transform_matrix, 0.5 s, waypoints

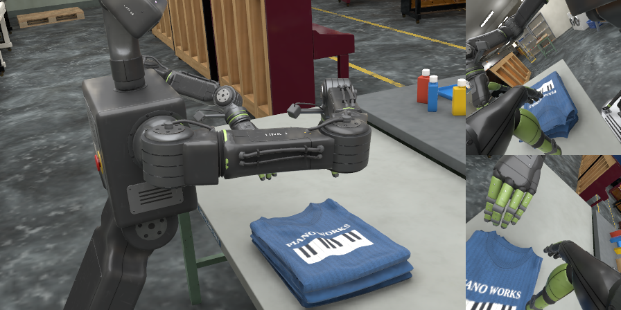R 483 49 996, -1 -23 -97, 15 96 -23, 96, tips 15 -12 123, 21 106 124, 4 106 125, -12 107 121, -28 104 102. L 324 160 977, 1 -24 -97, -15 96 -24, 96, tips 15 12 123, 21 -105 124, 4 -106 125, -13 -107 122, -28 -104 102. Base. Camera -127 -1147 1611, 27 88 -39, 94 -33 -9
right matrix: -0.989 0.147 -0.007 0.483 0.145 0.962 -0.230 0.049 -0.027 -0.228 -0.973 0.996; gripper: 0.096; thumb: 0.015 -0.012 0.123; index: 0.021 0.106 0.124; middle: 0.004 0.106 0.125; ring: -0.012 0.107 0.121; little: -0.028 0.104 0.102
left matrix: -0.989 -0.148 0.014 0.324 -0.147 0.959 -0.242 0.160 0.023 -0.241 -0.970 0.977; gripper: 0.096; thumb: 0.015 0.012 0.123; index: 0.021 -0.105 0.124; middle: 0.004 -0.106 0.125; ring: -0.013 -0.107 0.122; little: -0.028 -0.104 0.102
base: 0.000 0.000 0.000

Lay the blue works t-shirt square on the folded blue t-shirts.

right matrix: -0.930 0.366 -0.018 0.439 0.365 0.922 -0.126 -0.106 -0.029 -0.124 -0.992 1.046; ring: -0.012 0.106 0.122
left matrix: -0.924 -0.382 0.024 0.347 -0.381 0.914 -0.136 0.192 0.030 -0.135 -0.990 1.028; middle: 0.004 -0.107 0.125; little: -0.028 -0.104 0.103
